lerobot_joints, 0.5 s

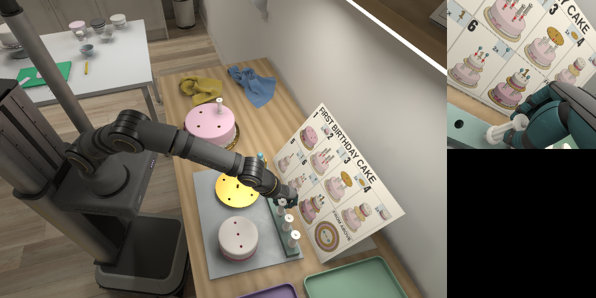R joints 15 45 12 71 -1 28 -12, 663 -48 120, 0 0 -100, 100 6 0, 13, tips 13 22 105, 18 48 106, 3 47 106. Torso joints 530. Base. Camera 560 -465 882, -11 63 -77, 99 12 -4
{"j1.pos": 15.0, "j2.pos": 45.5, "j3.pos": 11.6, "j4.pos": 70.8, "j5.pos": -0.7, "j6.pos": 28.1, "j7.pos": -12.5, "grip.pos": 16, "thumb_x.pos": 12.6, "thumb_y.pos": 22.0, "thumb_z.pos": 104.7, "index_x.pos": 17.9, "index_y.pos": 47.7, "index_z.pos": 105.7, "middle_x.pos": 3.5, "middle_y.pos": 47.2, "middle_z.pos": 105.7, "t1.pos": 530.0, "forward.pos": 0.0, "left.pos": 0.0, "turn_left.pos": 0.0}

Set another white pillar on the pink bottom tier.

{"j1.pos": 13.3, "j2.pos": 36.0, "j3.pos": 11.2, "j4.pos": 78.1, "j5.pos": -0.7, "j6.pos": 29.8, "j7.pos": -9.5, "grip.pos": 0, "thumb_x.pos": 13.7, "thumb_y.pos": 33.1, "thumb_z.pos": 102.4, "index_x.pos": 17.1, "index_y.pos": 40.5, "index_z.pos": 103.4, "middle_x.pos": 3.4, "middle_y.pos": 45.2, "middle_z.pos": 104.5, "t1.pos": 530.0, "forward.pos": 0.0, "left.pos": 0.0, "turn_left.pos": 0.0}
